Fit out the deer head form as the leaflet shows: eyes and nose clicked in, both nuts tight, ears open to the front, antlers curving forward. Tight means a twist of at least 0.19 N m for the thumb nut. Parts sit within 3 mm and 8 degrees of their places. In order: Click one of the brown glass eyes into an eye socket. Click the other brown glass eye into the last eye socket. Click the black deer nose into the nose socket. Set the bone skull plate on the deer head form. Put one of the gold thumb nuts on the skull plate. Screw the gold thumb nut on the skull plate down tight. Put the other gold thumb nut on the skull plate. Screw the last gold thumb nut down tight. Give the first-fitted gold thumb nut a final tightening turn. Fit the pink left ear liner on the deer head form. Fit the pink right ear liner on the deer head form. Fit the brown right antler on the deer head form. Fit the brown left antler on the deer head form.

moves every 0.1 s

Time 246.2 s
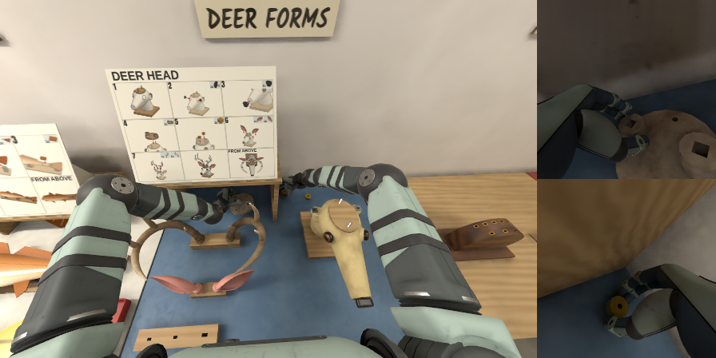C549 R519669378484598492456500590026t513520605i520559606m505559606r492534556e560576310 L463667367541584536543517412023t514479604i520443605m504443605r492465548e421574301 E497548

Rt500506500i500494500m500494500
Rt500501500i500494500m500494500
Rt500505498i499497499m500498499
Rt501511496i499496498m500497497r500500498
Rt501517495i499495498m500495497
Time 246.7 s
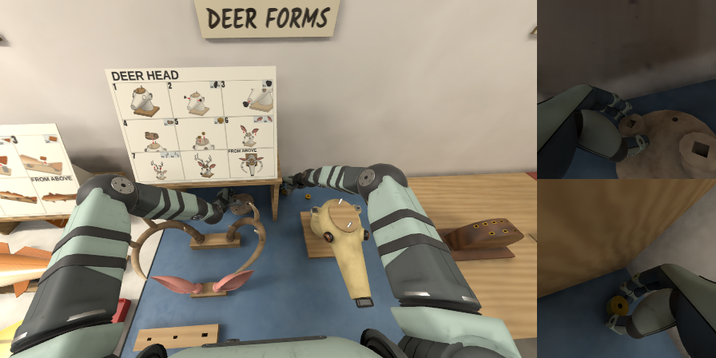C549 R519669378484598492456500590020t513522605i520555606m505555605r492534555e560576310 L463667367541584536543517412023t514479604i520443605m504443605r492464547e421574301 E497548

Ri499493498r500500497
Rt501514496
Rm500493498r500500498
Rm500493497r500500498
hold
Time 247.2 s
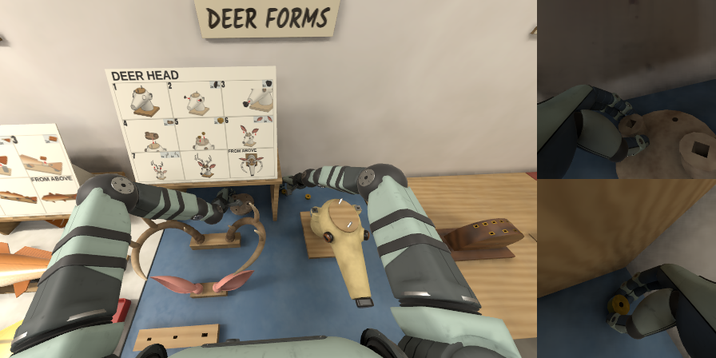C549 R519669378484598492456500590019t512524604i520555605m505555605r492534552e560576310 L463667367541584536543517412023t514479604i520443605m504443605r492464547e421574301 E497548

Rt502513496r500500498
hold
Rr500500498
hold
hold
R500498499m500494498r500501498 L499499499
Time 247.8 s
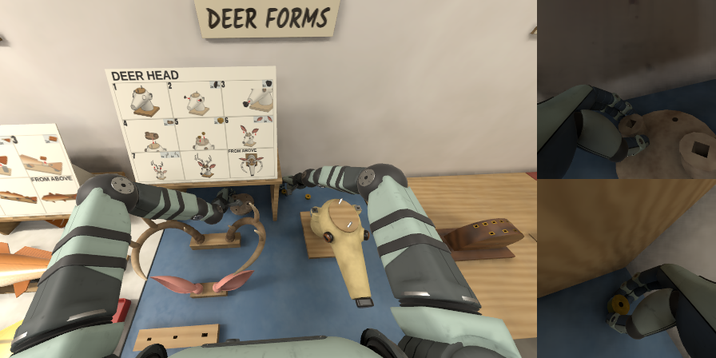C549 R519669378484598492456500590019t513524604i520555605m505555605r492534549e560576310 L463667367541584536543517412023t514479604i520443605m504443605r492464547e421574301 E497548

R500497499 L499498498
R500495499 L499497498
R500493498 L499496498
R501492498r500501500 L498494497
R501492498 L498493497
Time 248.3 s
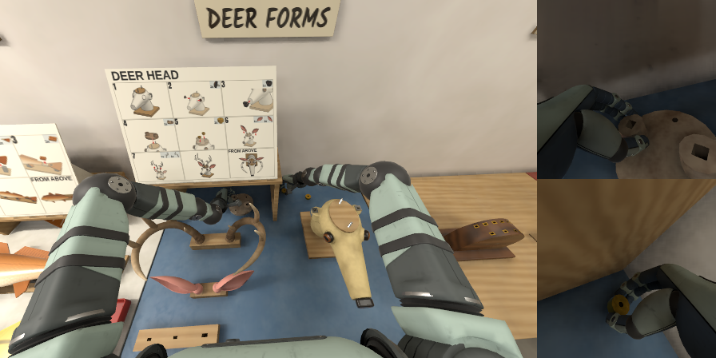C549 R519667378484598492456500590019t513524604i520555605m505555605r492535547e561574310 L462666366541584536543517412023t513479604i520444605m504443605r492464547e421573301 E497548

R501492498 L498494498
R501493499 L498495498
R501494499 L498495498t502478493i498511497m501511496r500499499
R500496498 Lt502477492i498512496m501512495
Lt503474491i498513496m500513495
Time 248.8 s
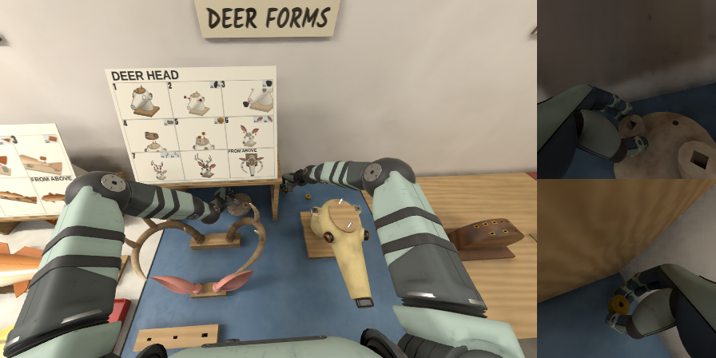C549 R520664378484598492456500590019t513524604i520555605m505555605r492536547e561571310 L461664366541584536543517412024t512480604i520444605m505442605r492464547e420571300 E497548

Lt504470489i498515495m500515494
L500498499i498514495
Lt505470488
hold
hold
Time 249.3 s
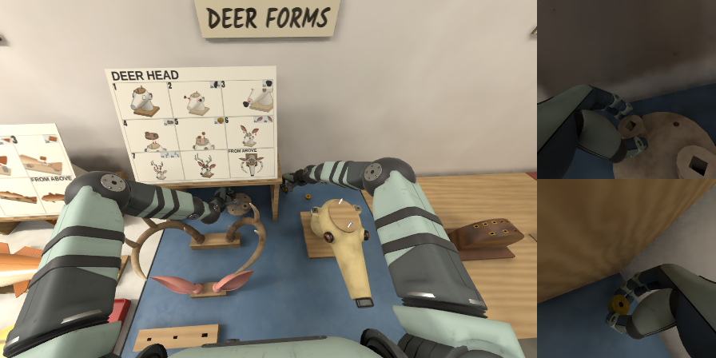C549 R520664378484598492456500590019t513524604i520555605m505555605r492536547e561571310 L461664366541584536543517412023t511480604i520445605m506443605r492463547e420571300 E497548

L500498498
L499496498t507470488
L498495497
L498494497
L498494497
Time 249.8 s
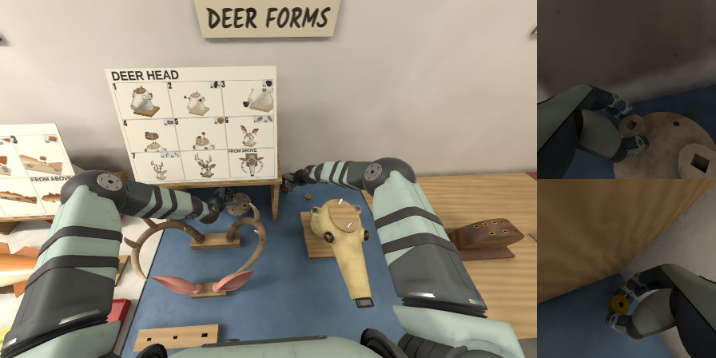C549 R520664378484598492456500590019t513524604i520555605m505555605r492536547e561571310 L460663366541584537543517412023t513480604i520445605m507443605r492463547e419570300 E497548

L498494497
L498495497
L499495498
L499497498
hold
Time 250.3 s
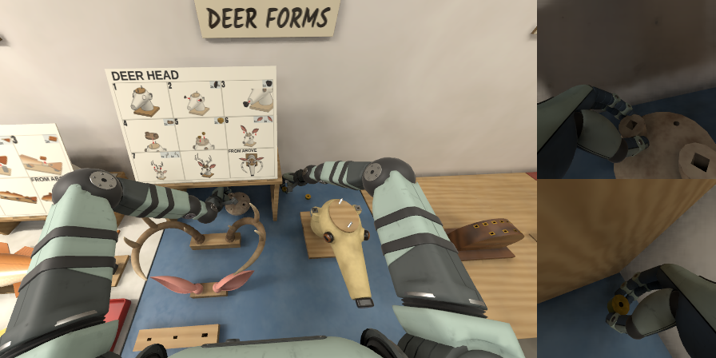C549 R520664378484598492456500590019t513524604i520555605m505555605r492536547e561571310 L459660365541584537543517412023t513480604i520445605m507443605r492463546e418568299 E497548

hold
hold
hold
R501497498 L499497496500500501500
R501494498 L497494493499500502500t506470488m498515494
R502490498 L494490490499499503500
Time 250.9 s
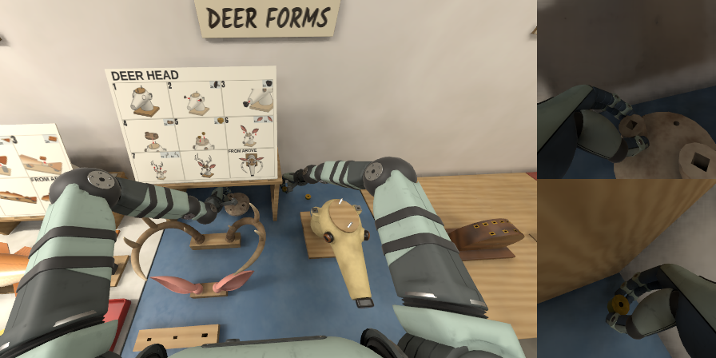C549 R520664378484598492456500590019t513524604i520555605m505555605r492536547e562571309 L459660364540584536543518411023t513480604i520445605m506443605r492463546e417567299 E497548

R503487498 L492487487499498504500
R503485497 L490485485498498505500
R503484496 L489484483497498506500
R503483496 L488483482497498506500
R503483497t502513497i499491498 L488484482498498506500t502470488m500513495
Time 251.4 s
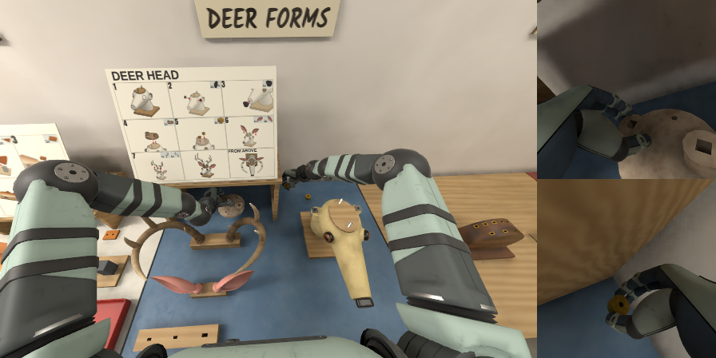C549 R521657377484598492456500590019t513524604i520555605m505555605r492536547e564564308 L453653356531589534544518412023t517480604i519445605m505444604r492463546e414559295 E497548

R503483497 L488484481498497504500
R503483497 L488484481497496501500
R503482497 L488483482497496499500
R503483497 L488484483497496498500e485490486
R503483497 L490486486497496496500t500470488
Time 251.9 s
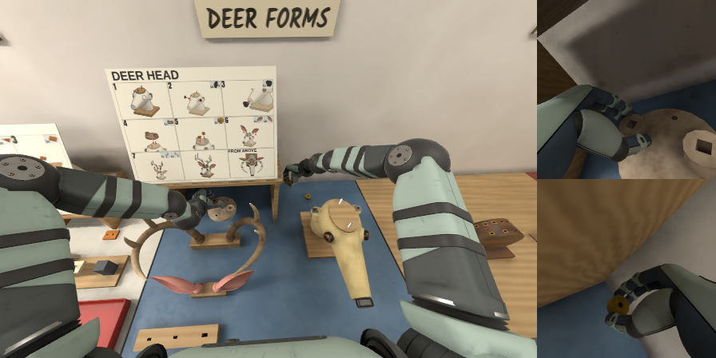C549 R522648376484598492456500590019t513523605i521555606m505554605r492536547e566557306 L446645347527591532549516415023t517480604i519445605m505444604r492463546e408551289 E497548

R503483496 L492488488496496494500
R504483496 L494490490496495493500
R504484496 L496493490497495492500
R504483497 L498493490497495491500
R504483496 L497493490497495491500
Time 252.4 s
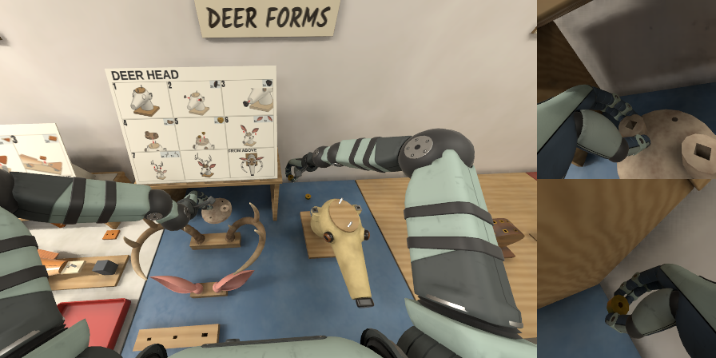C549 R524640375484598492456500590019t513523605i521555606m505554605r492536547e568551304 L444641342536589529558503418023t515480604i519445605m505444604r492463546e401549283 E497548

R503483496 L497492491497495492500
R503483495 L497493491497495491500
R503483495 L498492491497495491500
R503483495 L498492490497496491500
R503484495 L499491490496496491500
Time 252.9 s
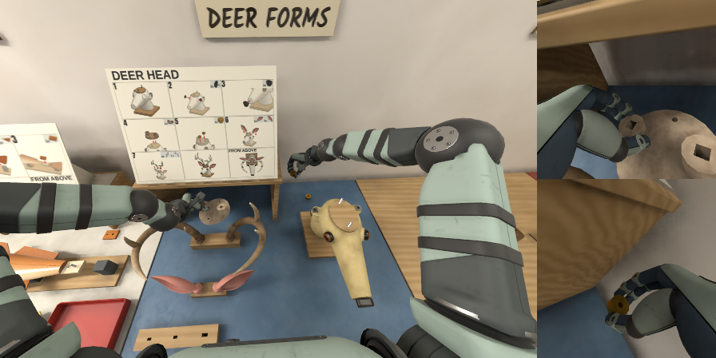C549 R526631373484598492456500590019t513523605i521555606m505554605r492536547e570544301 L442637338547584528564490424023t515480604i519445605m505443604r492463546e395548276 E497548

R504484495 L499491489495496491500
R504483495 L500490488495496492500
R503484494 L501490487495497492500
R503483495 L501490487495497491500
R503484495 L500490486495498492500
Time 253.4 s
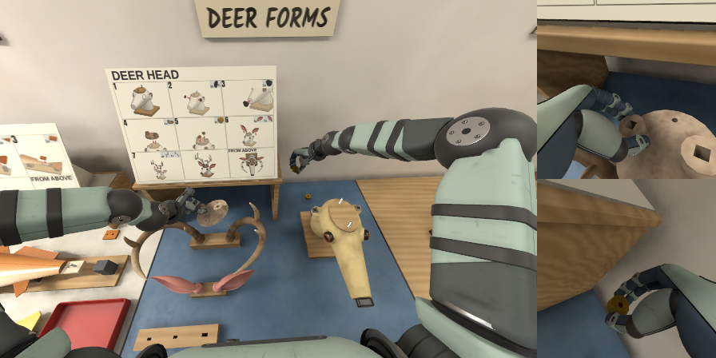C548 R527623371484598492456500590019t513523605i521555606m505554605r492536547e572539297 L443633332558578524566473430023t515480604i519445605m505443604r492463546e389547268 E497548

R503484495 L500488487495499494500
R503484495 L502487487494502495500
R504484496 L503485487494505497500t501470488
R504483497 L503485487494507499500
R504483496 L504484488494508500500
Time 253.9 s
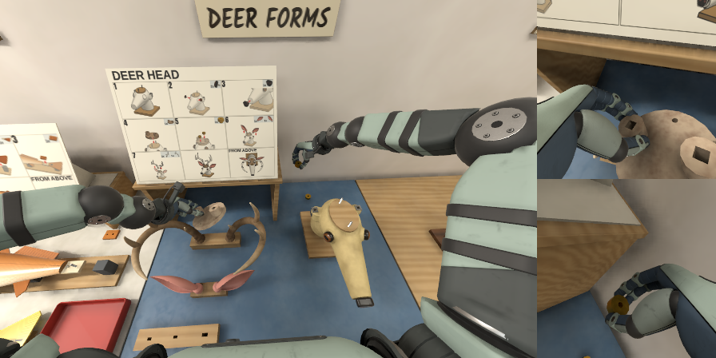C548 R529615370484598492456500590019t513523605i521555606m505554605r492536547e573534293 L443626326564576513560461430023t514480604i519445605m505443604r492463546e386545261 E497548

R503484496 L504483488494509501500
R503485496 L504483489495509502500
R503484496 L504483490496509503500
R504484495e505495495 L504484491496508504500
R504484494 L504484492497509504500e505490500
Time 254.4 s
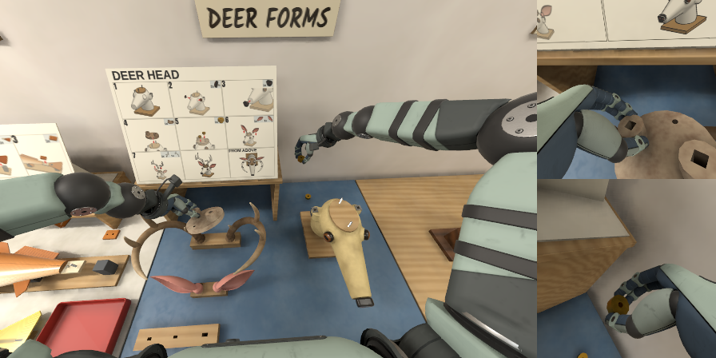C548 R530607368484598492456500590019t513523605i521555606m505554605r492536547e575530290 L445618320561579497551457425023t513479604i519445605m505443605r492463546e387540257 E497548

R504484493 L505484492497509504500
R505485492 L504484491497509504500
R505486491 L504482490499508505500
R506487489 L504479489501508506500
R506488488 L505477489503508506500e504493492
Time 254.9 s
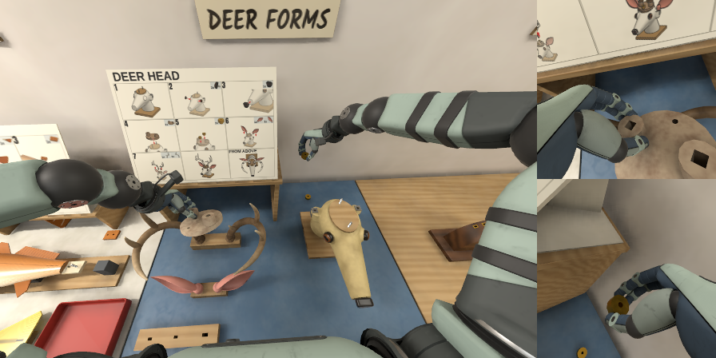C548 R532601365484598492456500590019t513523605i521555606m505554605r492536547e578526284 L447612316554583486543459420023t513479604i519445605m505443605r492463546e390534254 E497548

R507488488 L505477490504507506500e500499494
R507488488 L504479491505505505500e498501496
R506488489 L503481493506503505500e498500497
R506490489 L502486495506501503500
R506492490 L502491497506499502500e498503498
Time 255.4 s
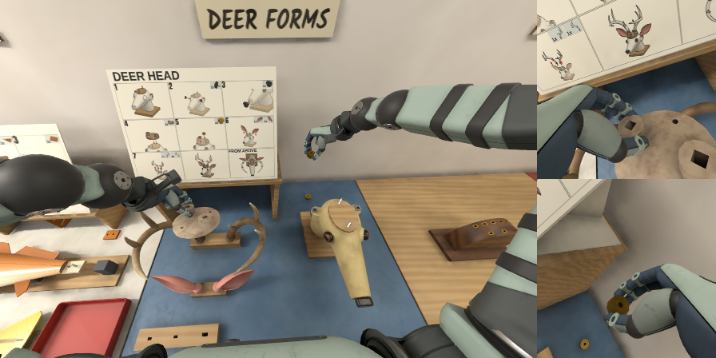C548 R535595359484598492456500590019t513523605i521555606m505554605r492536547e581523279 L448601312543590490539472412023t513479604i519445605m505443605r492463546e389534251 E497548

R504493493t503514496i498491497m500495499 L501495497505498501500
R503495495 L501497498504499501500e498504502
hold
R501499498
Lt504470488i499512496
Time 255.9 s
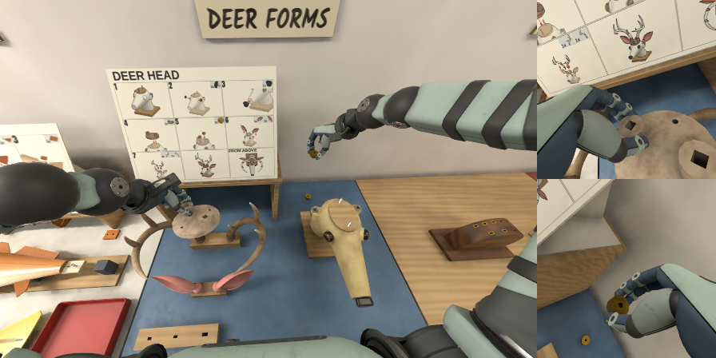C548 R536593357484598492456500590019t514523605i520555605m505554606r492536547e582522276 L448599312542591496541477412023t513479604i519445605m505443605r492463546e388535251 E497548

hold
R500498498 L500498498
R500494498e500496502 L500493498e500495501
R500486499e500488502 L500486498e500487502
R500478499e499480502 L501478499e501479502
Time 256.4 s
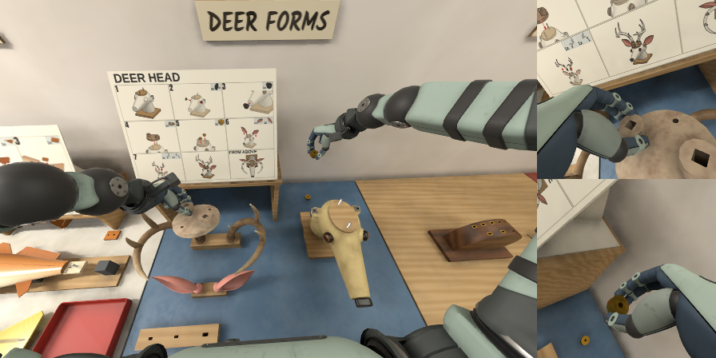C548 R536593357484598492456500590019t514523605i520555605m505554606r492536547e582522276 L448599312542591496541477412023t514479604i521446605m506443605r492463546e388535251 E497548

R501473499e499477501 L501473499e501476500
R501472498e499477500 L501471499e501476499
R500475498t501514496e499478501 L500474498e501477500
R500480498e499480503 L500480498e500479502
R500488499e500485504 L500488499e500484504
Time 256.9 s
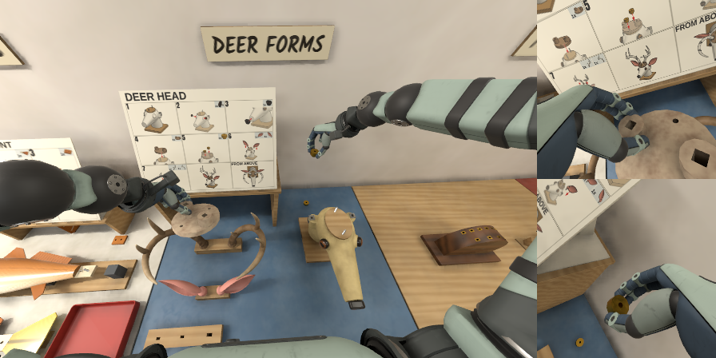C548 R536592357484598492456500590019t514523605i520555605m505554606r492536547e582521276 L448598312542591496541477412023t514479604i521446605m506443605r492463546e388535250 E497548

hold
hold
hold
hold
hold
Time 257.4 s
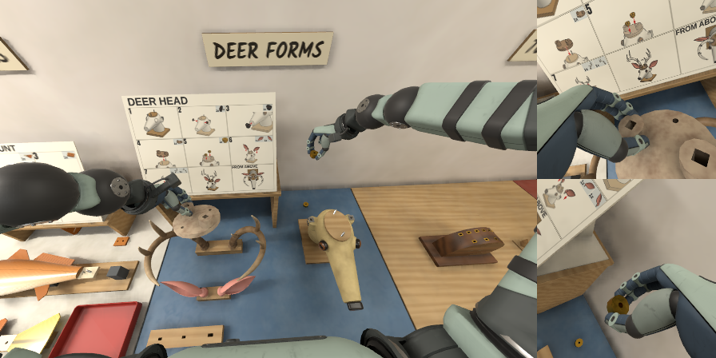C548 R536593357484598492456500590019t514523605i520555605m505554606r492536547e582522276 L448599312542591496541477412023t514479604i521446605m506443605r492463546e388535250 E497548

B499498500
B496492500
B491483500
B485473501
B481464501
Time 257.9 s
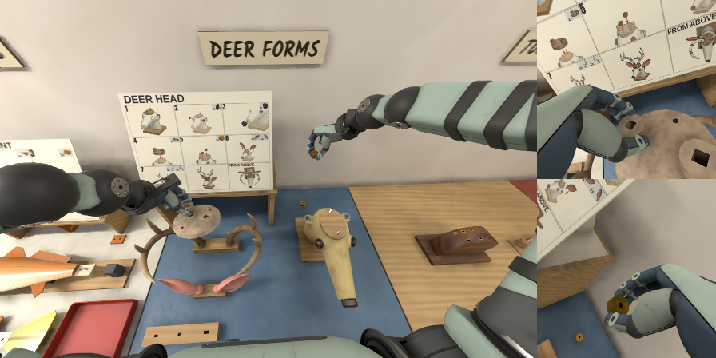C549 R537593357485599492456501590019t514523605i520555605m505554606r492536547e585522275 L449600312543590496541477412023t514479604i521446605m506443605r492463546e391535249 E497548

Lt504470488i497513496 B477456501
B473450500
L501499499500499500500 B470444501
B469441501
B467438501
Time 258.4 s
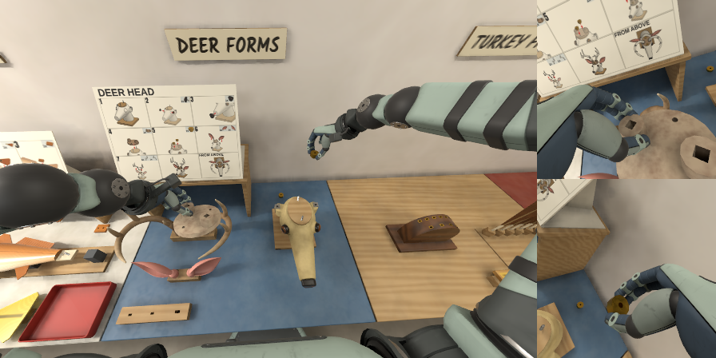C548 R536593357484598492456500590019t514523605i520555605m505554606r492536547e583522276 L448599312542591497542477412023t515479604i520445605m506443605r492463546e389535250 E497548

B467438501
B467438501
B468439501
Rt500514496i498492497m500495498 B469442500
B472447500
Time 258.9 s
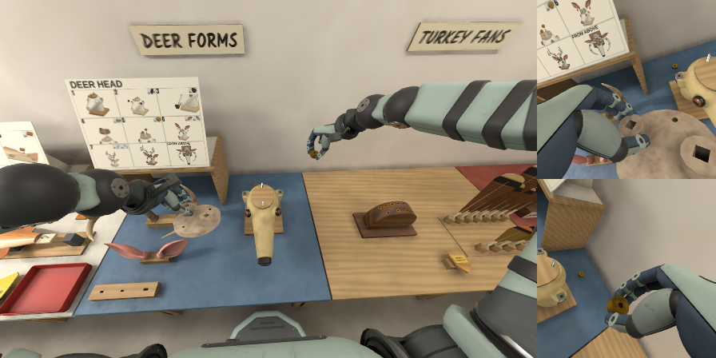C548 R536593357484598492456500590019t513523605i520555605m505554606r492536547e582522277 L448599312542591497542478412023t515479604i520445605m506443605r492463546e388535251 E497548

B475453501
B479461501
B483469501
B488478500
B493487500
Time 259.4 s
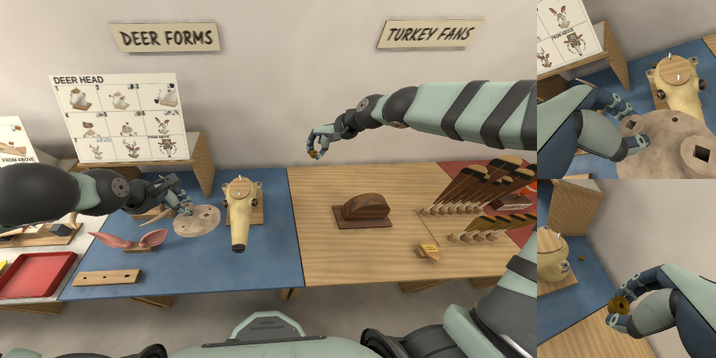C548 R536593358484598492456500590019t512523605i520555605m505555606r492536547e580522277 L448599313542591497542478412023t515479604i520445605m506443605r492463546e387535251 E497548

hold
hold
Rt503513496
hold
hold
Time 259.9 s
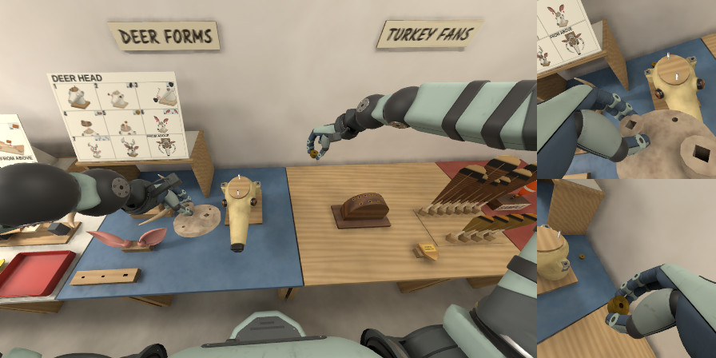C549 R536593357484598492456500590019t513523605i520555605m505555606r492536547e583522276 L448599312542591497542477412023t515479604i520445605m506443605r492463546e389535250 E497548

hold
hold
hold
hold
Lt502471488
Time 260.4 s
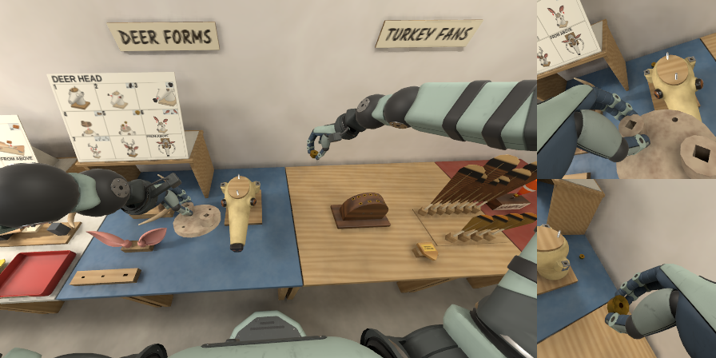C548 R536593357484598492456500590019t513523604i520555605m505554605r492536547e582522276 L448599312542591497542477412023t515479604i520445605m506443605r492463546e388535251 E497548

hold
L501499501501499500500
L503499504501498500500e503500509
L504501509502496500500
Rt500513497 L505502513503495501500e509498518
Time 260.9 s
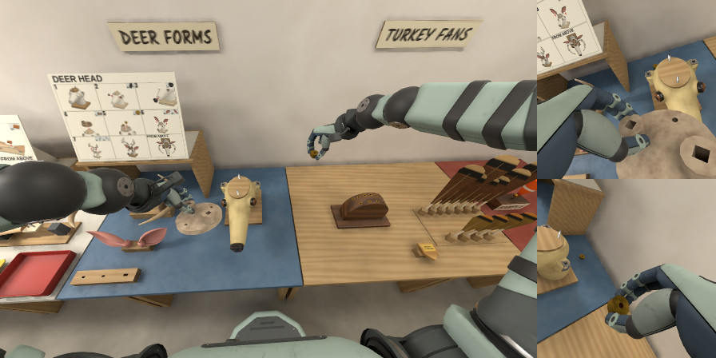C548 R536593357484598492456500590019t513523604i520555605m505554605r492536547e582522276 L449600315542591499544479413023t515479604i520445605m506443605r492463546e389534254 E497548

L505503518504493501500
L506503520505492501500
L506503521506492501500
L507503521505492501500
Rt502514496i499493498m500494497 L507504521505491501500
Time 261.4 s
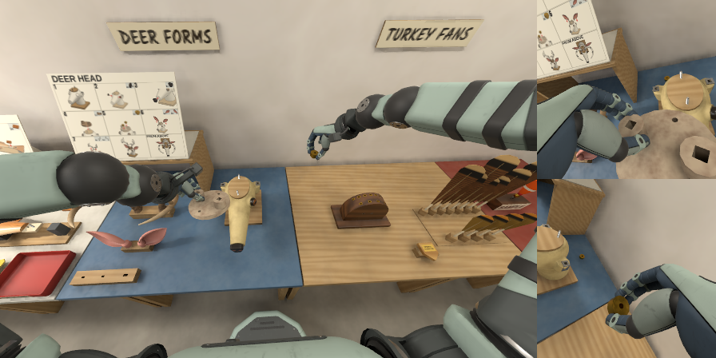C548 R536593357484598492456500590019t512523605i520554605m505554605r492536547e582522276 L452602326539591512556487418023t515479604i520445605m506443605r492463546e398530263 E497548

L507505521505491501500
L507505521505492501500
L506504522505492501500
L506503521506491501500t501471488
L507503520506491501500
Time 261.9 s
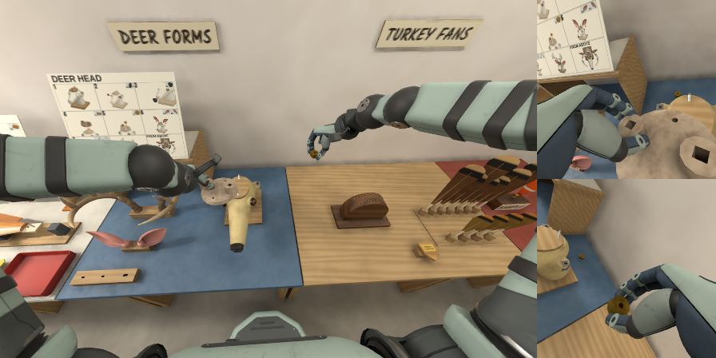C548 R536593357484598492456500590019t512523605i520554605m505554605r492536547e582522276 L455605338534590526568495427022t515479604i520445605m506443605r492463546e411528274 E497548

L507504520505492501500
L507504521505492501500
L507505520505492501500
L507506519505492501500
L506508517505493501500
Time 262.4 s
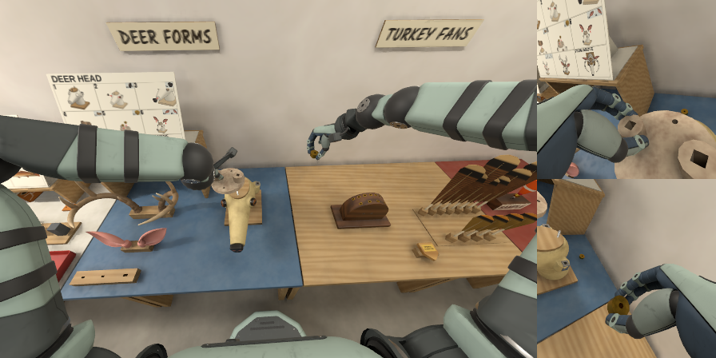C548 R536593357484598492456500590019t512523605i520554605m505554605r492536547e582522276 L458608350527588539578503438022t513479604i520445605m506442605r492463546e425529284 E497548

L505511515504493501500
L504515513504494501500
L503517512503495500500
L503517511503496500500
L503515509502496500500
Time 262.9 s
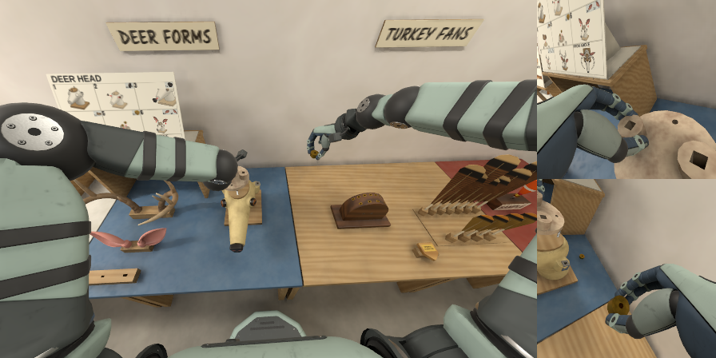C548 R536593357484598492456500590019t512523605i520554605m505554605r492536547e582522276 L461615357522586546584507446022t513479604i520445605m506442605r492463546e435535292 E497548

Rt503514496 L502512506502497501500
L501508504
L500504501501499500500
hold
hold
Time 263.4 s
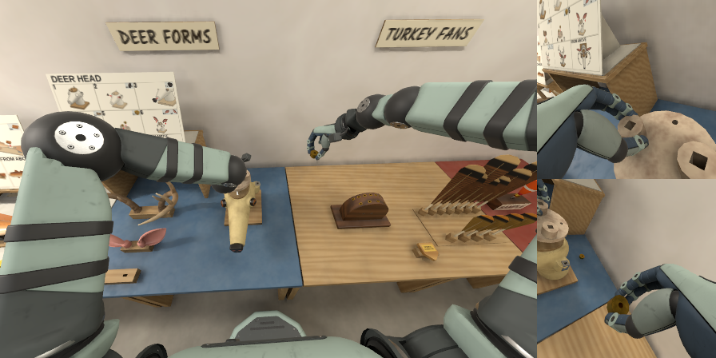C549 R536593357484598492456500590019t514523605i520555605m505554605r492536547e582522276 L462620360519585549586509449022t513479604i520446605m506442605r492463546e439539294 E497548

hold
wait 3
Lt504471488m499515494
hold
hold
hold
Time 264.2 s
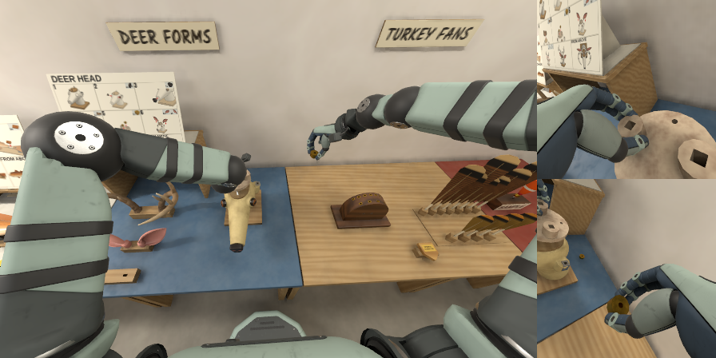C549 R536593357484598492456500590019t514523605i520555605m505554605r492536547e582522276 L462620360519585549586509449022t514479604i519445605m505442605r492463546e439539295 E497548

L499501499500499499500
L499502498
Rt500514496m499495499 L500503498500498499500
L500503498500498499500
L500504498500498498500
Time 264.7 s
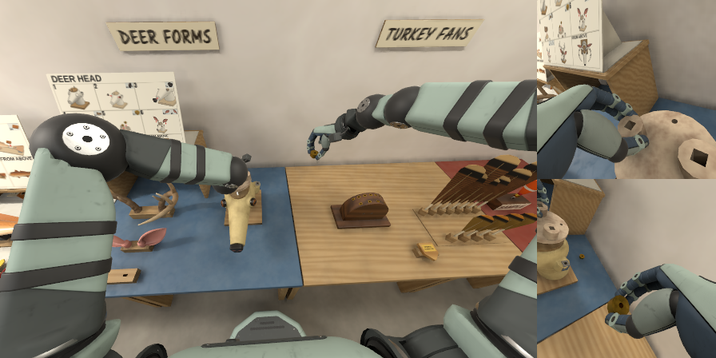C549 R536593357484598492456500590019t513523605i520555605m505554605r492536547e582522276 L462622360519585549587508451022t514479604i519445605m505442605r492463546e440540295 E497548

L500503498500498498500
L499503499500498499500
L499502499
L499501498500499499500
L500500498
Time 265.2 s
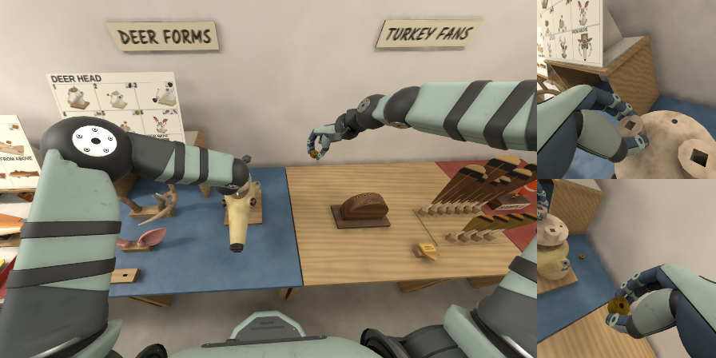C549 R536593357484598492456500590019t512523605i520555605m504554605r492536547e582522276 L462623360519585549588507454022t514479604i519445605m505442605r492463546e441541296 E497548

hold
hold
hold
L499499498500500501500
L500500498500501501500
L500501498500502501500
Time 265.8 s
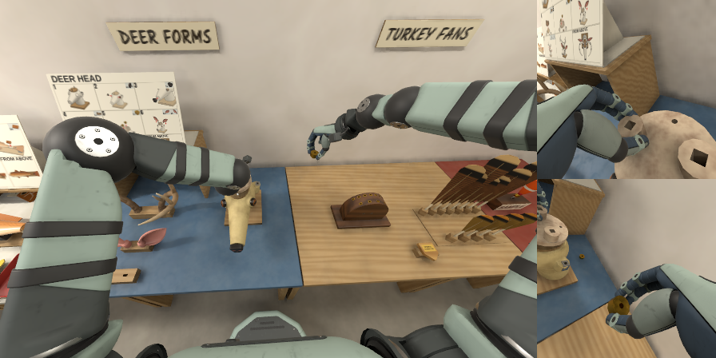C549 R536593357484598492456500590019t512523605i520555605m504554605r492536547e582522276 L462624360519585549588507454022t514479604i519445605m505442605r492463546e441541296 E497548

hold
L499499499501501500500
hold
hold
L500499498500500500500
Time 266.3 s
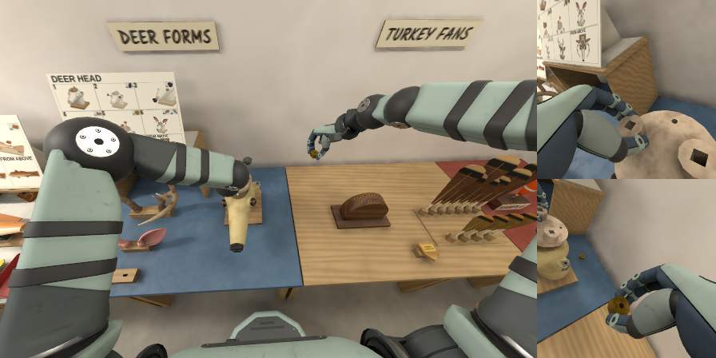C549 R536593357484598492456500590019t512523605i520555605m504554605r492536547e582522276 L462624360519585550587508452022t514479604i519445605m505442605r492463546e441542296 E497548

hold
hold
L499500498
L499501498
L499502499
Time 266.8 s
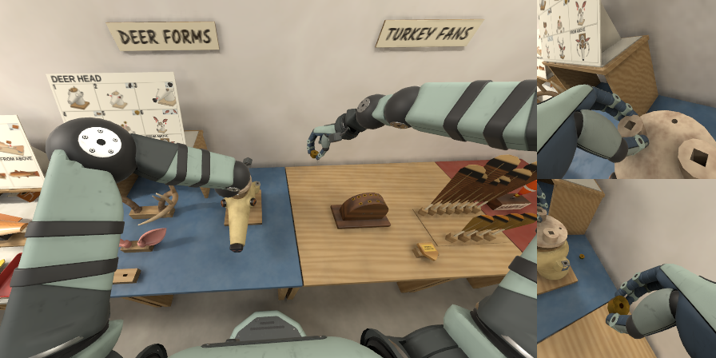C549 R536593357484598492456500590019t512523605i520555605m504554605r492536547e582522276 L462625360519585549587508452022t514479604i519445605m505442605r492463546e441542296 E497548

L499502499
L499501498
L499501498
L499502498
L500502498
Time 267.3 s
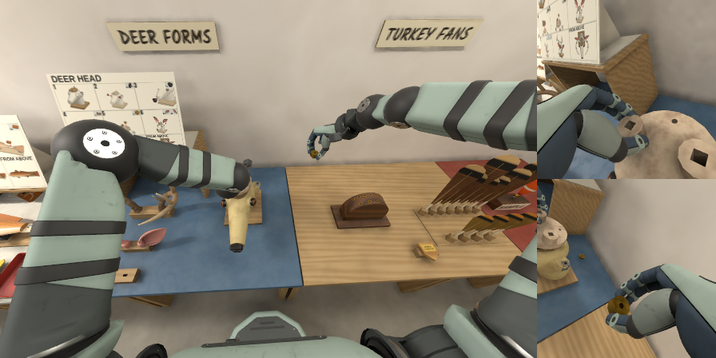C549 R536593357484598492456500590019t512523605i520555605m504554605r492536547e582522276 L462626360519585549587508452022t514479604i519445605m505442605r492463546e442543297 E497548

L500502498
hold
L499500499
Rt503514496m500494497
hold
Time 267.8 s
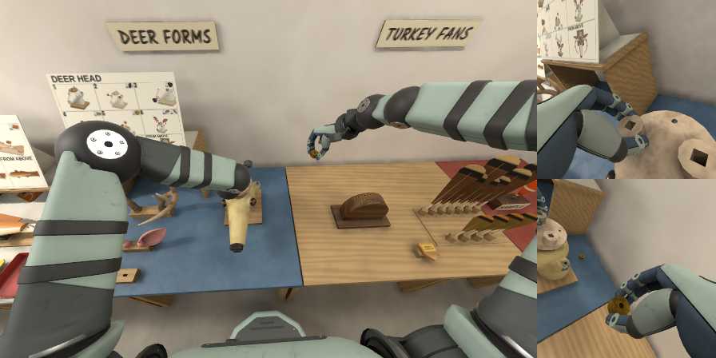C549 R536593357484598492456500590019t513523605i520555605m504554605r492536547e582522276 L462627360519585549587508452022t514479604i519445605m505442605r492463546e442543297 E497548

L499499498
hold
hold
L499500498
hold
L500501498
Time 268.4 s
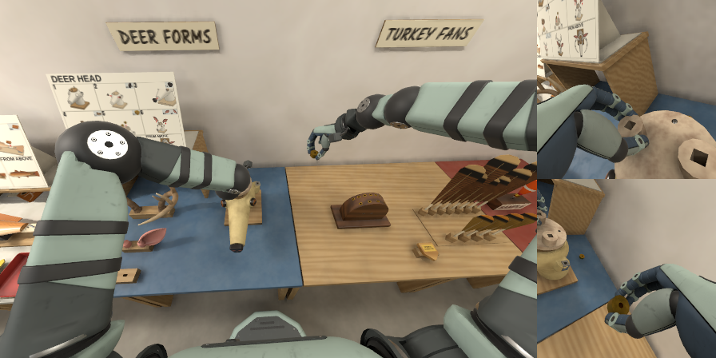C549 R536593357484598492456500590019t514523605i520555605m504554605r492536547e582522276 L462627360519585549587508452022t514479604i519445605m505442605r492463546e442544297 E497548

Rt500514496m501495498 L500502499
L500504499
L499504499
L499503498
L499503498
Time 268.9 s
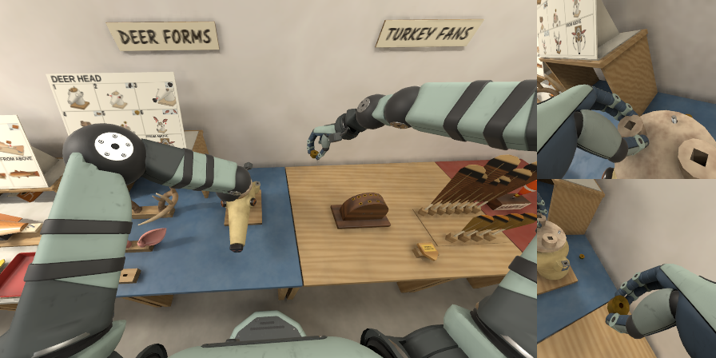C549 R536593357484598492456500590019t512523605i520555605m505554605r492536547e582522276 L462630360519585549587508452022t514479604i519445605m505442605r492463546e442545298 E497548

L499503497
L499503498
hold
L499502498
hold
